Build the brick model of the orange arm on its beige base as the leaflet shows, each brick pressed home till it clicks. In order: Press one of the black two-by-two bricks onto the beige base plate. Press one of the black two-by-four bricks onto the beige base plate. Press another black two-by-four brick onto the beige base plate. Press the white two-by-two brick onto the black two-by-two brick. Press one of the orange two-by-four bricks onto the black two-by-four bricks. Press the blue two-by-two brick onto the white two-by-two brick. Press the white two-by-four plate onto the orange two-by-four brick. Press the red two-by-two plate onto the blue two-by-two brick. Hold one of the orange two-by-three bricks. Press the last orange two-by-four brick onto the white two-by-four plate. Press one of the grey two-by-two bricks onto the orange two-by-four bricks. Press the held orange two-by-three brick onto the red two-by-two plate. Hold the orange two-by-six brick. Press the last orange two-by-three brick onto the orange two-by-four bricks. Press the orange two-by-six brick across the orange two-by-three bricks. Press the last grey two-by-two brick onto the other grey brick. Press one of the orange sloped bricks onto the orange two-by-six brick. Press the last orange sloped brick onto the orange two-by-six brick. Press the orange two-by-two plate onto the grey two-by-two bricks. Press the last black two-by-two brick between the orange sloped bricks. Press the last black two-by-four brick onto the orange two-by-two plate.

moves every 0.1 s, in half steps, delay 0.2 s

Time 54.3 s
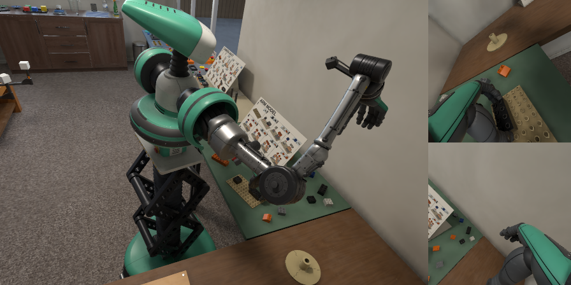C537 R612588401500600500583500555096t515488623i521606624m504606625r487607622l472604602e557608356 L575714442500600499440500580058t514493624i523421625m506421625r490457556l478458551e503654521

hold
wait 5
L500512502
L497522503
L497520503
L493516506
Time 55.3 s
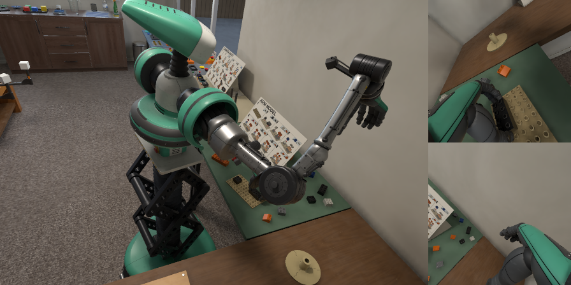C537 R612588401500600500583500555096t515488623i521606624m504606625r487607622l472604602e557608356 L575714442499600500440500580058t515494624i523421625m507421625r490457556l478458551e503654521

L495516503
hold
hold
L500500500500500500500
hold
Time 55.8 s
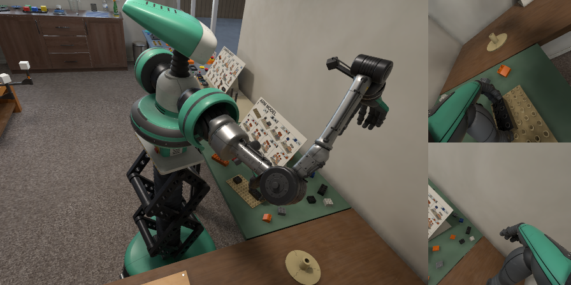C537 R612588401500600500583500555096t515488623i521606624m504606625r487607622l472604602e557608356 L575714443499600500440500580058t515493624i523420625m507420625r490457556l478458551e502654521

hold
hold
hold
L500500500
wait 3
Lt501474497i499512498m499511497
Lt500491500i500504500m500504500
Lt500501500i500499500m500499500
Lt500501500i500499500
Lt500501500i500498500m500498500
Lt500502500i500498500m500498500
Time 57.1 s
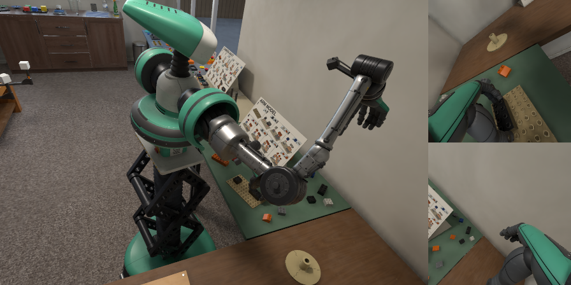C537 R613588401500600500583500555096t515488623i521606624m504606625r487607622l472604602e557608356 L575714443499600500440500580063t515495624i523417625m507417625r490457556l478458551e502654521

Lt500504500i500494500m500494500r500501501l500501501
Lt500508500i500489500m500487500r500500503
Lt500506500i500489500m500485500r500501504l501502505
Lt500503500m500489499r500503504l501501503
Lm500498500r500503504l501501505
Lt500499500m500502500r500502504l500501504
Lm500503500r500500502l500501504
